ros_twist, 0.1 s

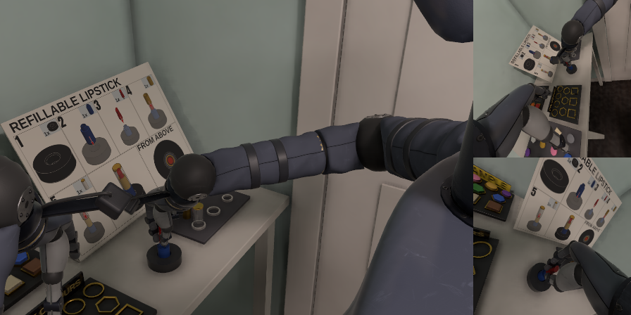R 615 -202 64, 5 -3 -100, 95 -30 6, 4, tips 15 37 124, 24 53 125, 6 58 126, -10 43 56, -22 42 51. L 472 76 232, 0 0 -100, -74 67 0, 96, tips 15 12 123, 21 -106 124, 4 -106 125, -13 -107 122, -28 -104 102. Base. Camera 16 292 662, 56 -67 -49, -77 -64 0

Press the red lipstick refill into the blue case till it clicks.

right_twist: {linear: {x: -0.001, y: 0.000, z: 0.045}, angular: {x: 0.00, y: 0.00, z: 0.00}}
right_gripper: {position: 0.000}
right_thumb: {thumb_x: -0.001, thumb_y: 0.010, thumb_z: 0.000}
right_index: {index_x: 0.000, index_y: 0.000, index_z: 0.000}
right_middle: {middle_x: 0.000, middle_y: 0.000, middle_z: 0.000}
right_ring: {ring_x: 0.000, ring_y: 0.000, ring_z: 0.000}
right_little: {little_x: 0.000, little_y: 0.000, little_z: 0.000}
left_twist: {linear: {x: 0.000, y: 0.000, z: 0.000}, angular: {x: 0.00, y: 0.00, z: 0.00}}
left_gripper: {position: 0.096}
left_thumb: {thumb_x: 0.000, thumb_y: 0.000, thumb_z: 0.000}
left_index: {index_x: 0.000, index_y: 0.000, index_z: 0.000}
left_middle: {middle_x: 0.000, middle_y: 0.000, middle_z: 0.000}
left_ring: {ring_x: 0.000, ring_y: 0.000, ring_z: 0.000}
left_little: {little_x: 0.000, little_y: 0.000, little_z: 0.000}
cmd_vel: {linear: {x: 0.000, y: 0.000}, angular: {z: 0.00}}
